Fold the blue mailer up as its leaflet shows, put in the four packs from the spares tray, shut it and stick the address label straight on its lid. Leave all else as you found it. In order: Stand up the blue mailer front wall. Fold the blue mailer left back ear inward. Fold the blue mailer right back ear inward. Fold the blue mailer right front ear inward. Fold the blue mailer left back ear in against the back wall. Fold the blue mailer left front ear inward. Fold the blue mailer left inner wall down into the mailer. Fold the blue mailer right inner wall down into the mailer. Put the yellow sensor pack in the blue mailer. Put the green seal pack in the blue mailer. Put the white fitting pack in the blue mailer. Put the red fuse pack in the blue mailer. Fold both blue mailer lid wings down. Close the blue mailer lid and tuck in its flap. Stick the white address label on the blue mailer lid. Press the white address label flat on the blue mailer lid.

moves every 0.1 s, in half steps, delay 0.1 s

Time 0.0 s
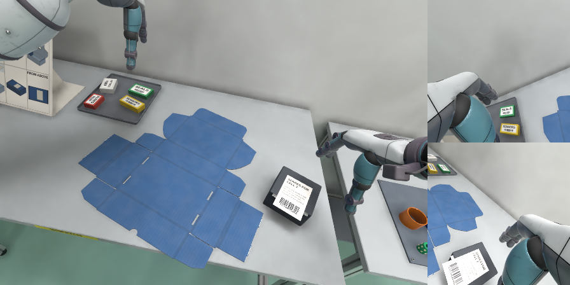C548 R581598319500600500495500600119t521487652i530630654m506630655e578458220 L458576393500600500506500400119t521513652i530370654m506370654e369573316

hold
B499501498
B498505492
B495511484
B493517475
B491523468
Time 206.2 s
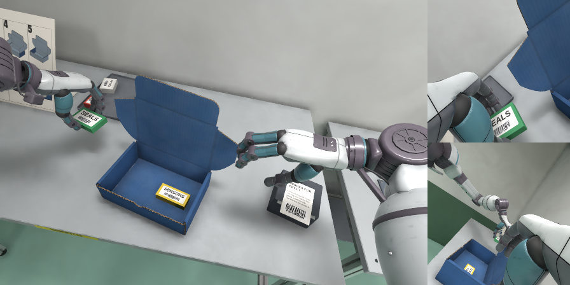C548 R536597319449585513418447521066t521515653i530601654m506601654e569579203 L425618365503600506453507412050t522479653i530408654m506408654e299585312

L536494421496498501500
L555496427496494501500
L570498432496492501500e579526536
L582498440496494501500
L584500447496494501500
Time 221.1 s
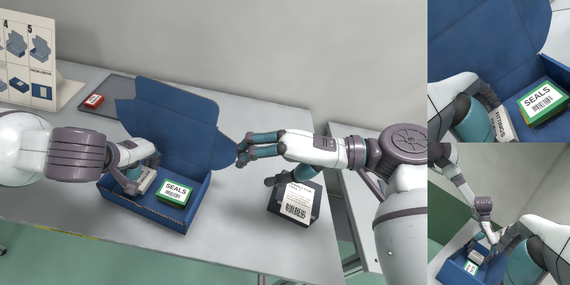C548 R536597319449585513418447521066t521515653i530601654m506601654e569579203 L468637335501600502464502407066t522486653i530400655m506399654e345605323

L498532501
hold
hold
hold
hold
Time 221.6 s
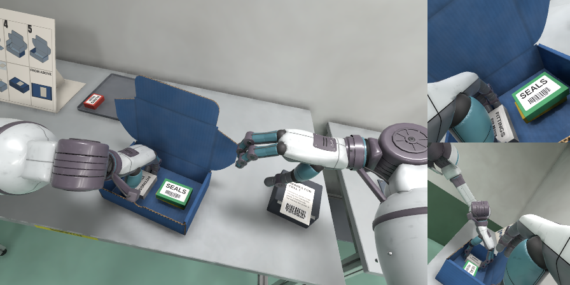C548 R536597319449585513418447521066t521515653i530601654m506601654e569579203 L468643335501600502464502407066t522486653i530400655m506399654e344608321

hold
L500498500
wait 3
Lt501490500i499506500m500504500
Lt500499500i500501500m500501500
Lt500501500i500499500m500499500
hold
Lt500501500i500499500m500499500
Li500499500m500499500
Lt500504500i500495500m500495500
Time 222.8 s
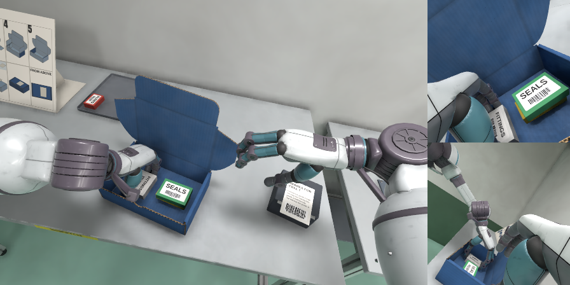C548 R536597319449585513418447521066t521515653i530601654m506601654e569579203 L468643335501600502464502407070t522489653i530398655m506398655e344608321

Lt500505500i500493500m500494500
Lt500504500i500495500
Lt500501500
L500490500
L500470500e504482509
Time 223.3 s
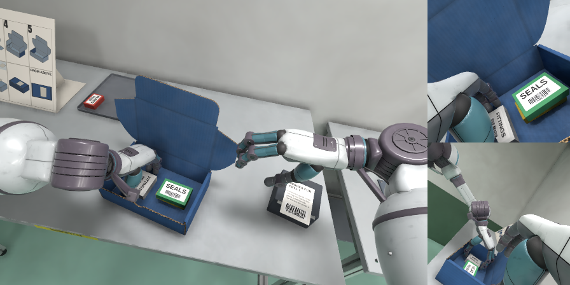C548 R536597319449585513418447521066t521515653i530601654m506601654e569579203 L468643335501600502464502407081t522493653i530392655m506392655e344608321

L500452500
L500442500
L495436498
L486428497500504500500e494464513
L473434496500506500500
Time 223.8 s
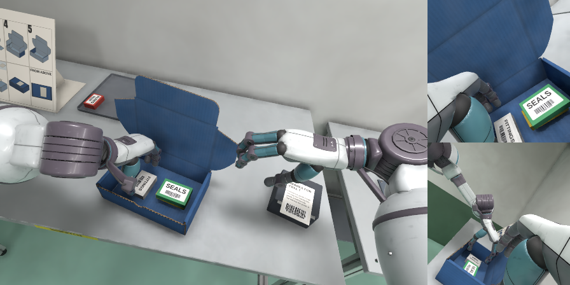C548 R536597319449585513418447521066t521515653i530601654m506601654e569579203 L468631334501600502464502407081t522493653i530392655m506392655e346603324

L461450498500506500500
L444470505501506502500
L429480517500506500500
L418488526502506499500e401474483
L414496532502506499500
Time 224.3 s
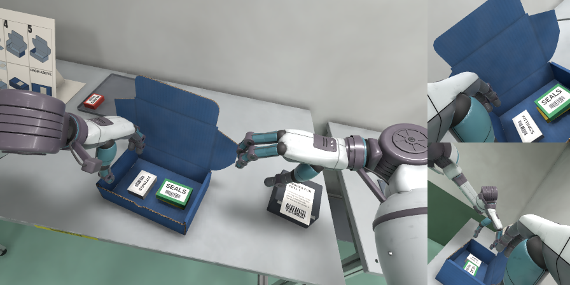C548 R536597319449585514418447521066t521515653i530601654m506601654e569579203 L456619335501600503459503409081t522493653i530392655m506392655e333596324

L414500538
L417502546500500500500
L423502556500496500500e414468467
L426502564502496499500
L436500571502496499500
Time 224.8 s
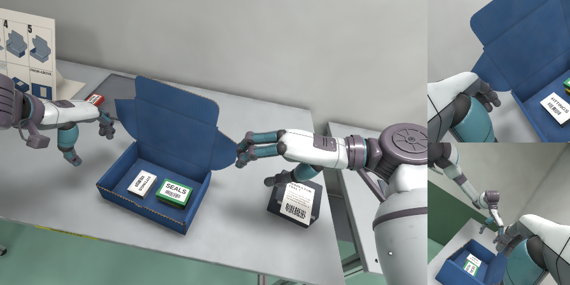C548 R536597319449585514418447521066t521515653i530601654m506601654e569579203 L434619346502600504457505410081t522493653i530392655m506392655e308589317

L443502574501494497500
L454502579499492498500
L458506579500492500500e477484492
L463508581500492500500
L469508583502492499500
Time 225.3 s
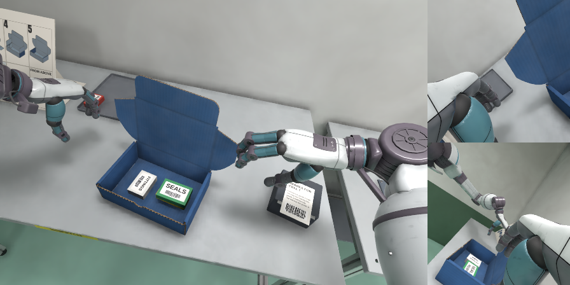C548 R536597319449585514418447521066t521515653i530601654m506601654e569579203 L420619365502600505462505408081t522493653i530392655m506392655e297584311

L473510588502490499500
L474512588503490501500
L479514588500492500500
L481512587500494500500
L480512585500494500500e520498513
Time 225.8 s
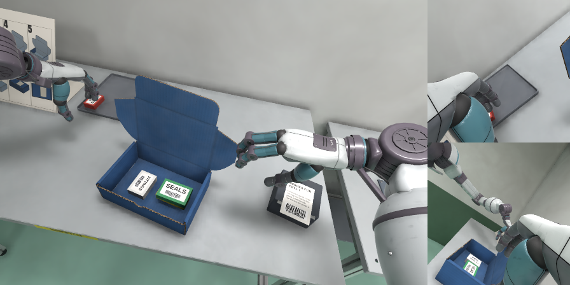C548 R536597319449585513418447521066t521515653i530601654m506601654e569579203 L413622387502600504469505405081t522493653i530392655m506392655e299585312

L479510582500494500500
L479510577500492500500
L483516571501494502500
L488520563501494502500
L492522555500494500500
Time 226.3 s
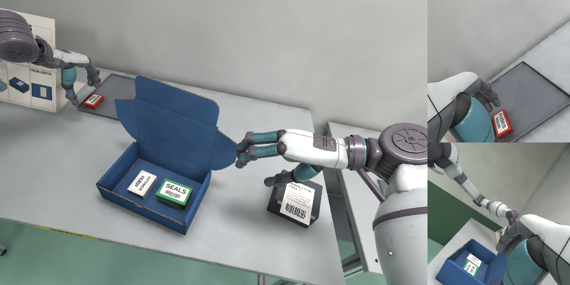C548 R536597319449585513418447521066t521515653i530601654m506601654e569579203 L407626410501600502474502403081t522493653i530392655m506392655e306586317

L494526545500496500500
L501534534
L502534521
hold
L501504502
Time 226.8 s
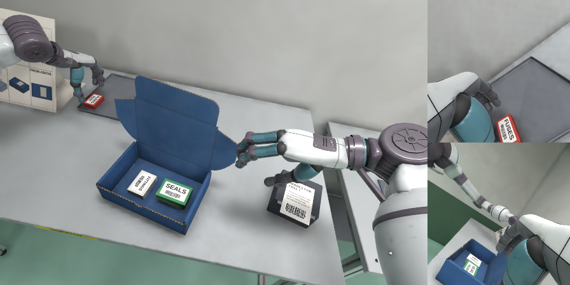C548 R536597319449585513418447521066t521515653i530601654m506601654e569579203 L406633419501600501477501403081t522493653i530392655m506392655e311588318

hold
hold
L500522504496500501500t500499500
L499544509493500503500t500494500i500503500m500502500e515506505
L501552508t500498500i500501500m500501500
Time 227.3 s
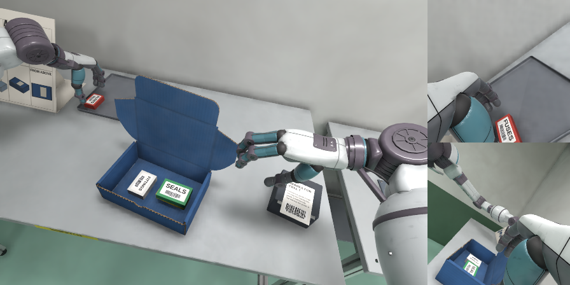C548 R536597319449585514418447521066t521515653i530601654m506601654e569579203 L406634419500600501477501403081t522493653i530392655m506392655e311589318

L500540506t500496500i500503500m500502500
L501524502t500501500i500501500
hold
hold
Lt500499500i500502500m500502500
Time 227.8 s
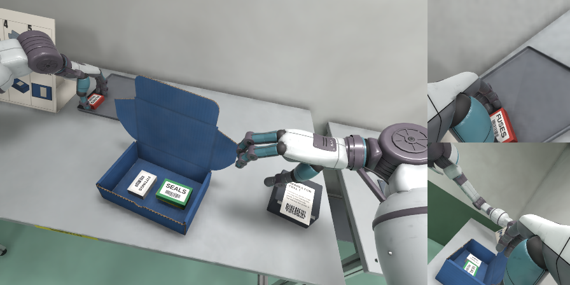C548 R536597319449585513418447521066t521515653i530601654m506601654e569579203 L406643420499600499477499403075t522489653i530394655m506394655e314591319

Lt500495500i500505500m500505500
Lm500505500
Lt500495500i500505500m500505500
Lt500496500i500505500m500505500
Lt500496500i500505500m500505500
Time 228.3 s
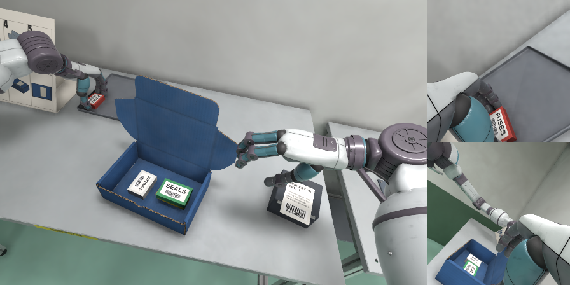C548 R536597319449585513418447521066t521515653i530601654m506601654e569579203 L406643420499600499477499403065t522485653i530399655m506399655e313591318

Lt499501500i500501500m500506500
Lt500497500i500502500m500501500
Lt500489499i500506499m500502499
Lt501480498i500511499m500504499
Lt501481497i500511498m500506498
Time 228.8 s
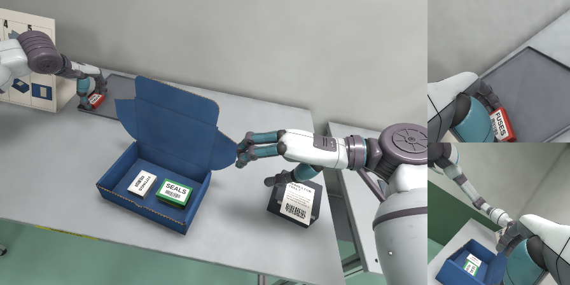C548 R536597319449585513418447521066t521515653i530601654m506601654e569579203 L406643420499600499477499403060t522483653i530403655m506402655e313591318

Lt501480497i499513498m500508498
hold
hold
L500476500
L501454502
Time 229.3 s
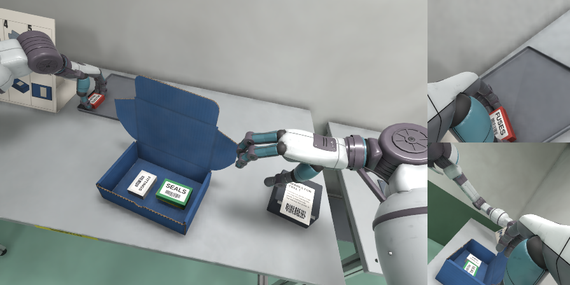C548 R536597319449585513418447521066t521515653i530601654m506601654e569579203 L406643420499600499477499403058t522482653i529403654m505403654e313591318

L501442502
L501448497500502500500
L501454487500504500500
L504460473502504499500
L508466450502504499500e470484490
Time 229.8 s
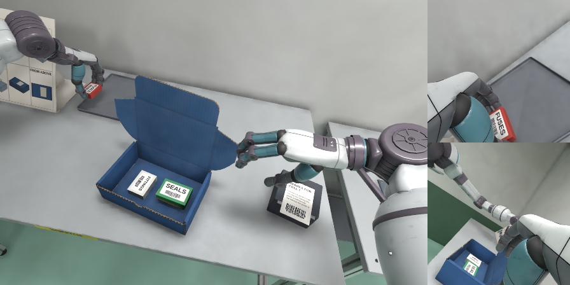C548 R536597319449585513418447521066t521515653i530601654m506601654e569579203 L406630419500600499475499403058t522482653i529403654m505403654e313588319

L511468431502504499500
L516470416502506499500
L520474408502506499500
L520480410502508499500
L520484415500508500500
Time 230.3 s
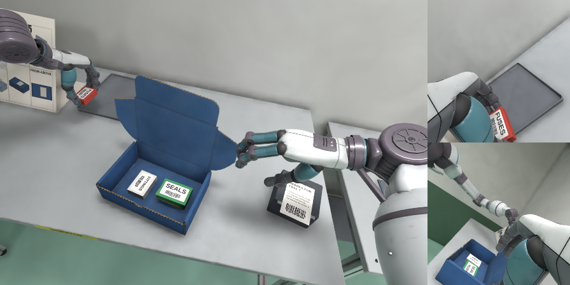C548 R536597319449585513418447521066t521515653i530601654m506601654e569579203 L410622399500600503471503404058t522482653i529403654m505403654e304585315

L521486417499510498500e476488488
L524488413499512498500
L526488412500512500500
L529490411500512500500
L534492413500512500500
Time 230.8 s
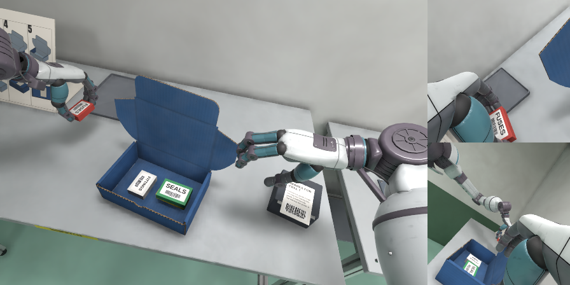C548 R536597319449585513418447521066t521515653i530601654m506601654e569579203 L416619377501600505462505408058t522482653i529403654m505403654e298583312

L538494416499512498500
L542496421499508498500e514506507
L545498424500506500500
L554500425498502501500
L563500426496498501500
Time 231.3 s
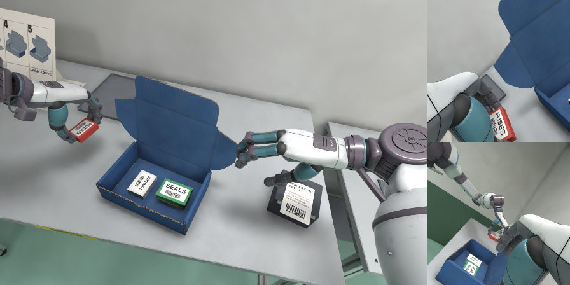C548 R536597319449585513418447521066t521515653i530601654m506601654e569579203 L429617354503600505455506411058t522482653i529403654m505403654e302586314

L569500434e573524533
L572498442498496501500
L573500452496496501500
L578502458496494501500
L582502468497494503500e604520530
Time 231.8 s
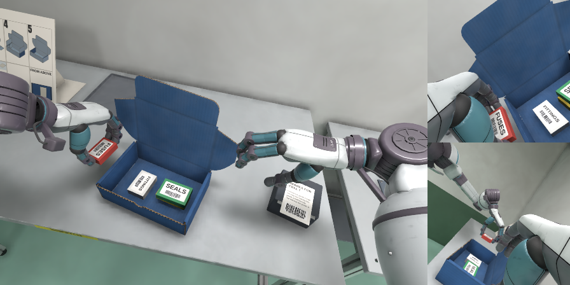C548 R536597319449585513418447521066t521515653i530601654m506601654e569579203 L445617341502600503458504409058t522482653i529403654m505403654e318592321

L583504471497492503500
L575506479496494501500
L564516483496494501500
L548534492e552518501
L537554496498498501500
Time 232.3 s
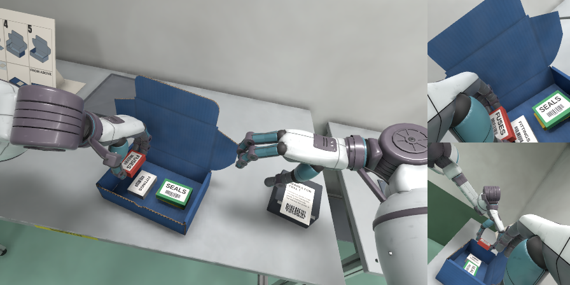C548 R536597319449585513418447521066t521515653i530601654m506601654e569579203 L464620335500600500464500407058t522482653i529403654m505403654e343597326

L521564498498500501500
L509564496
L500556500e487520490
L497550499
L497530499
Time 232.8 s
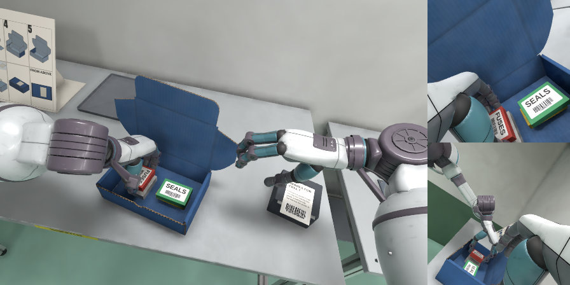C548 R536597319449585513418447521066t521515653i530601654m506601654e569579203 L468635335499600499464498407058t522482653i529403654m505403654e347604324

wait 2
L500500500
Lt500485498i500510499m500506499
Lt500495500i500503500m500502500
Lt500501500i500499500m500499500
hold
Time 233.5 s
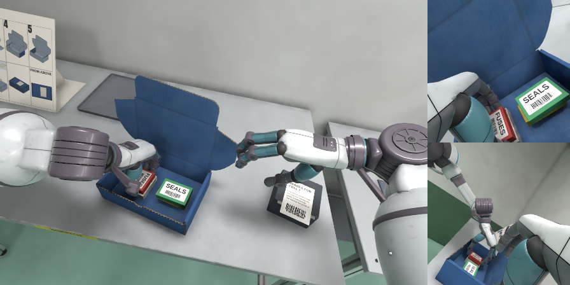C548 R536597319449585513418447521066t521515653i530601654m506601654e569579203 L468638334499600499464499407059t521482653i529403654m505402655e345605323

Li500499500m500499500
Lt500501500i500499500m500499500
Lt500503500i500497500m500497500
Lt500507500i500493500m500494500
Lt500505500i500494500
Li500497500
Lm501499500
hold
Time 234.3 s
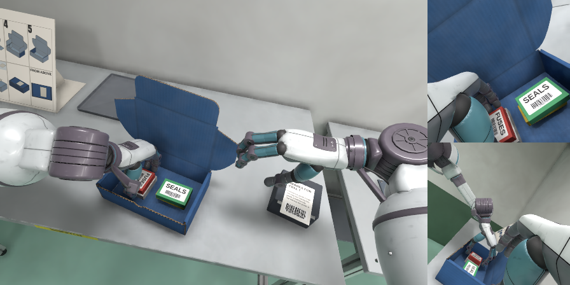C548 R536597319449585513418447521066t521515653i530601654m506601654e569579203 L468638334499600499464499407074t521490653i529395654m505395655e345605323

L500496500
L500472500t500499500
L501446502
L500434500502504499500e506468515
L497438497503510501500t500499500i500501500m500501500
L486444493506516500500t500496500i500503500
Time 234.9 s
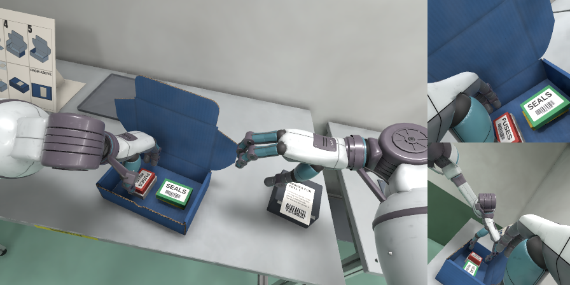C548 R536597319449585513418447521066t521515653i530601654m506601654e569579203 L468629335500600499463499407074t521489653i529395654m506395655e346602325

L478448489508522499500t500498500i500501500
L472456490509528501500t500497500i500502500m500501500
L469462493509530501500t500499500m500502500
L469466497509530496500t500497500i500502500m500501500
L468470502509532494500t500499500m500502500e428470492
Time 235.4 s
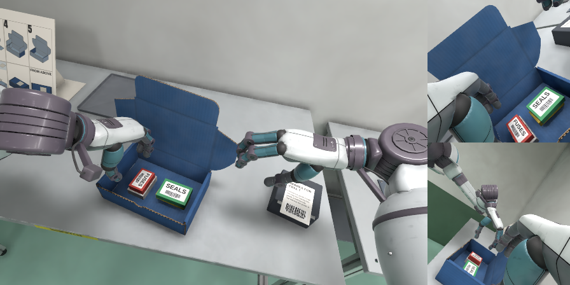C548 R536597319449585513418447521066t521515653i530601654m506601654e569579203 L462616332500600508442507418068t521486653i529398655m506397655e334594326

L468474506509534494500
L467476509509534494500m500502500
L466478511509534494500
L465480514507536495500t500499500i500501500
L466480518509536494500t500497500i500503500m500501500
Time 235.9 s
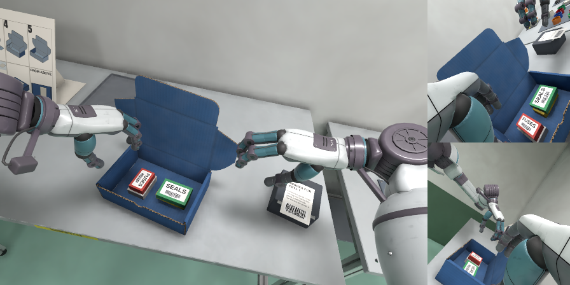C548 R536597319449585514418447521066t521515653i530601654m506601654e569579203 L455610334507599515423515438066t522485653i529399655m506399655e319588322

L468482521509536494500t500499500i500501500m500502500
L470484523509536494500t500498500i500502500
L475484523509538494500t500501500i501500500m500501500
L477488522508538493500t500499500i500501500e447470474
L477490524505538491500t499500500
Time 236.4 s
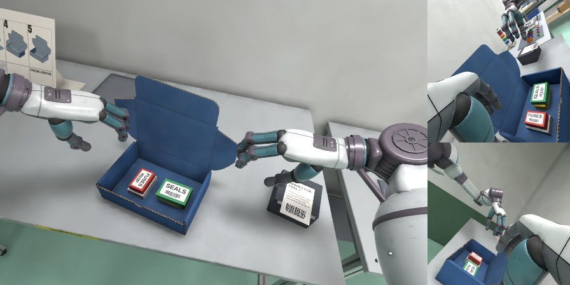C548 R536597319449585514418447521066t521515653i530601654m506601654e569579203 L447604339516597520408522468062t522483653i530401655m506401655e302582315

L477488529502538488500t500499500m500501500
L478488532500538489500
L480488536500538489500
L482490537500538489500
L485492538500538489500i500501500
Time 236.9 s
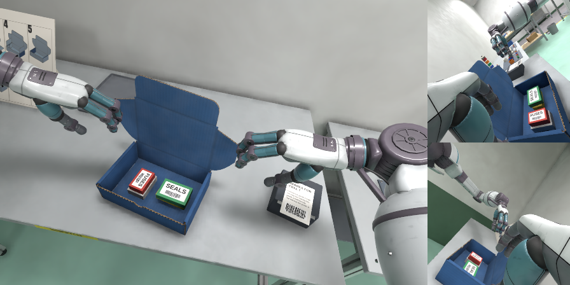C548 R536597319449585514418447521066t521515653i530601654m506601654e569579203 L442601346531594516405531502061t521483653i529401655m506401655e293577311

Rt500501500 L485492538500538489500i501500500
R501502502503494501500 L486494536500536489500t500499500i500501500m500501500
R500502504504488500500i500499500m500499500 L490496534500536489500i500501500
R498502507507484502500 L494498533501536491500t500496500i500502500m500502500
R498502512509482501500t500501500i500498500 L497498531501536491500t500499500i500501500m500501500e548522524
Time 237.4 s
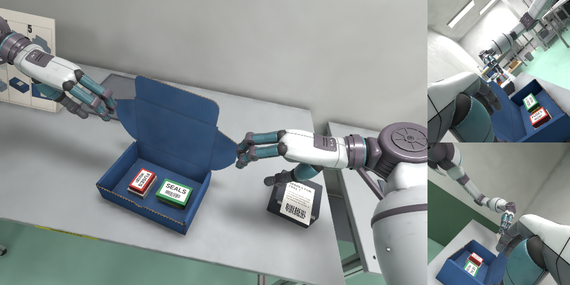C548 R536598320448584513417446517065t521515653i530601654m506601654e568579205 L439598354544590505414540532060t521482653i530402655m506402655e298583312

R496504517511480500500m500499500 L498498529499534492500
R494502522511480500500t500502500m500498500 L500498528498532494500m500499500
R491502527511478500500t500504500i500498500m500499500 L504502526496532495500
R490504530511478500500t500501500i500499500m500499500 L510504524496532495500
R487504533509478501500t500502500i500498500m500499500 L515506522494530496500
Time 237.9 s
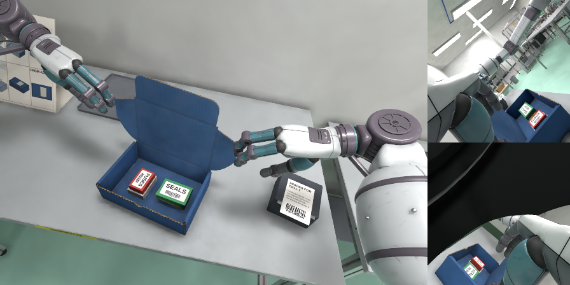C548 R534598324445583512417445497061t521517653i530599654m506599654e563580217 L438597361550586490431547556058t521481653i530403655m506402655e311588318

R488502535509478501500m500498500 L519504520494528496500
R485500534511480500500t500503500i500498500m500499500 L523504519495526498500
R485502532508482499500t500500501i500500501e467482558 L522504517495524498500e575496526
R481500533506488498500t500499500 L524504516495524498500
R478498532502496499500t500499500 L521504515497520499500
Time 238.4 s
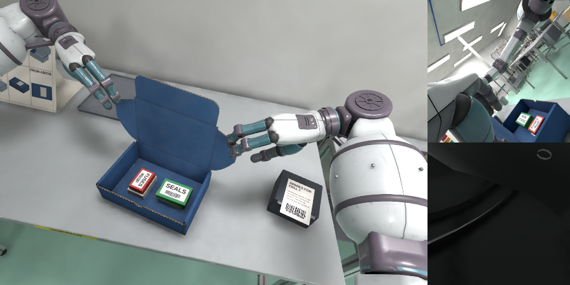C548 R530599333442581508420445476058t521519653i530597655m506597654e553577236 L443598366551582473451553569058t521481653i530403655m506402655e333590326

R483500522 L514502507498514501500
hold
hold
L501500497
hold
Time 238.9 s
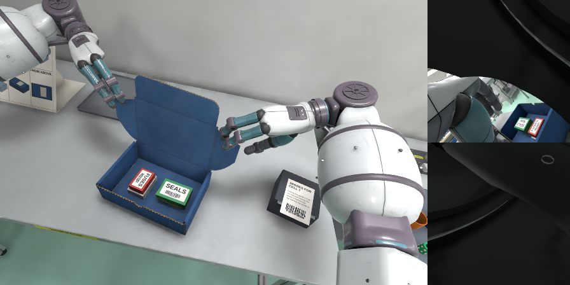C548 R528598337442581508420445475058t521519653i530597655m506597654e551577239 L445598368549581467457555572058t521481653i530403655m506402655e339590328

hold
L501502502
L501502502
hold
hold
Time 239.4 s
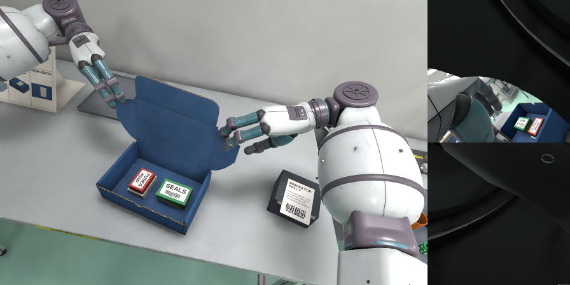C548 R528598337442581508420445475058t521519653i530597655m506597654e551577239 L446599368548581467457554572058t521481653i530403655m506402655e340590328

R490502502 L510502498
R480504504 L521504498
R471508507 L530506495
R468508511500502500500 L532506489500498500500
R473506508499510498500e510508483 L525504488500488500500e485504495
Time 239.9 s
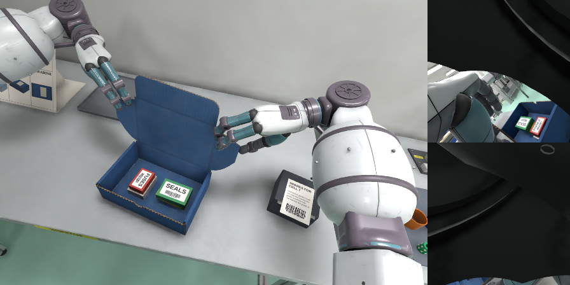C548 R523599338442581508420445475058t521519653i530597655m506597654e551578238 L450599367548581467457554572058t521481653i530403655m506402655e342590328

R483502505499520498500 L513502490503478501500
R488498498499526498500 L504498490503474501500
R488498496502528499500 L504498488500474500500
R491498495502528499500 L504498488500472500500
R493500492500530500500e536510434 L500498489501470502500
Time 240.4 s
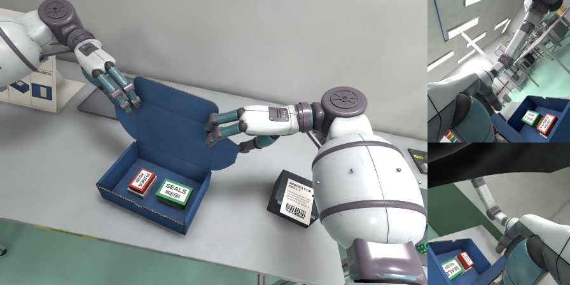C548 R519600339447583518416447491058t521519653i530597655m506597654e556581230 L454600365552582477443553563058t521481653i530403655m506402655e334592326

R490498491499530498500 L499498487501470502500
R489498489499530498500 L500498485503472501500
R489498489500528500500 L500498485502472499500e443494482
R492498490500528500500 L501498487500472500500m499500500
R490498491502528499500 L502500488500472500500
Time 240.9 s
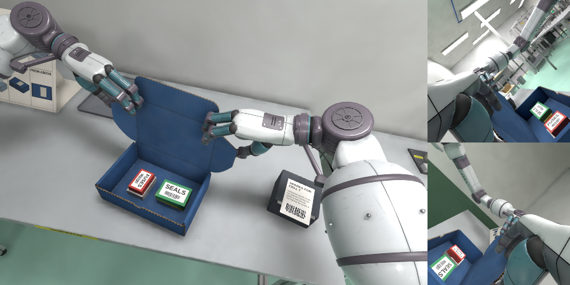C548 R517600337455584530415449514060t520517653i530597655m506597654e564583214 L454600362554584492428551547060t520483653i530403655m506402655e320592321

R488498492501526497500t502502500e521494444 L503500486501472502500t502498500
R486498493500526500500m499500500 L505500485501474502500
R484498493500526500500t503503500 L505500485500474500500t503497500m499500500
R487500494500526500500 L506500487500476500500t504497500
R488500496499522498500t504504500 L506500489501478502500
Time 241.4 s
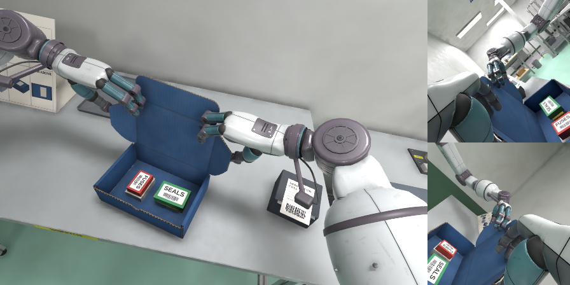C548 R514599336464585539419451533060t520517653i530597655m506597654e569582201 L455599359553585505418549529059t520483653i530403655m506403654e310589317

R490500497500514500500t504505501 L506502493500486500500t504497500m500499500
R496500500 L503502497
Rm500501500 Lt503497500
hold
R498502501 L502502499500500500500
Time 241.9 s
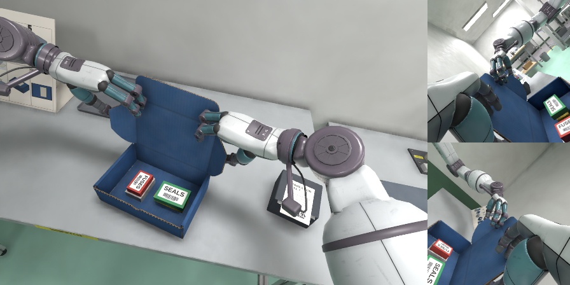C548 R513599335468585542422451540058t522519654i530597655m506597654e571581196 L456599358552585510416549523058t521482653i530403655m505403654e306587316

R493500498 L504500494m500498500
R488500498t501503499 L506500489
R484500498 L507500486m500499500
R481500497m500501501 L507502486m500501500
R480500497e502492499 L509500486
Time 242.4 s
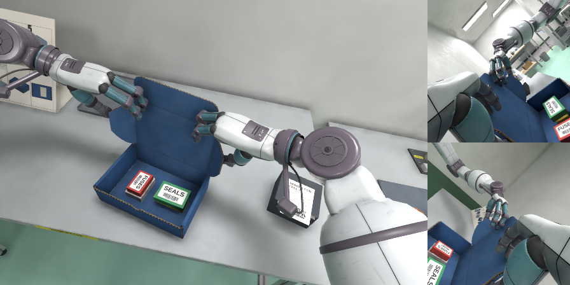C548 R511599335468585542422451540059t522518653i530597655m506597654e571581196 L457599356552585510416548523059t523482653i530403655m505401654e306587316

R480500497 L513500484
R480498499t500505500m500499500 L516500485t500497500e506494504
R481500501 L516500487
R482498503 L515498490
R483500505 L513500490t500496500
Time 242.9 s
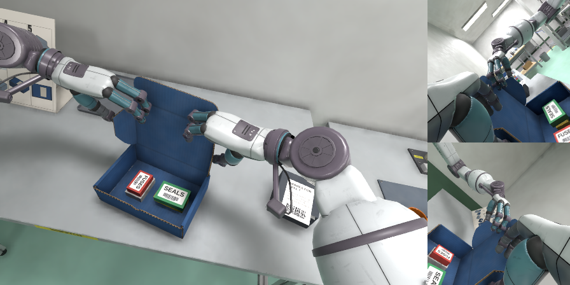C548 R507599334468585542422451540059t522518653i530597655m506597655e571579196 L460599353552585510415548523059t522482653i530403655m505402654e307586317

R483500505 L514500492
R484500504 L512500493
R491500504 Lt500496500
hold
Lt500496500
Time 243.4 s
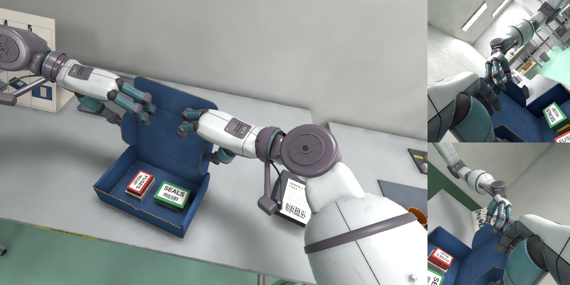C548 R504599335468585542422451540058t522519653i530597655m506597655e570580198 L462599351552585510416548523058t522481653i530403655m505402654e309586318

Lt500496500
R499502498502500499500t500504499 L501500497502500499500
R496504491506498498500 L498502490506500498500
R493504481511498496500 L493504481511502496500t500497500
R490506476515498494500t500503500 L491506478515502494500
R488508475519496493500t501502500 L492506473517504493500
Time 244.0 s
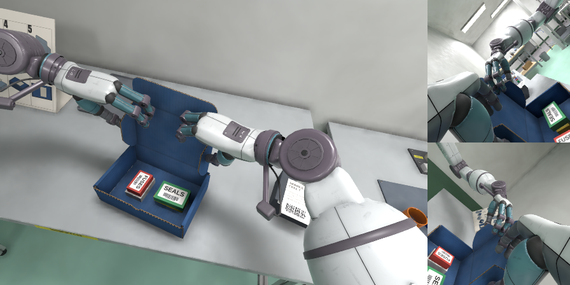C548 R503600334469584545421451538057t521520653i530597655m506597655e571581195 L462600350553584513416549525057t521481653i530403655m505402654e307586317

R490510474519496493500 L492510473519504493500
R490512474519496493500t501501500 L492514473520504492500t501498500
R489516472520496492500e502514462 L489514472520504492500
R488518470520494492500 L488518470520506492500
R487520473520494492500t502500501 L487518473520506492500
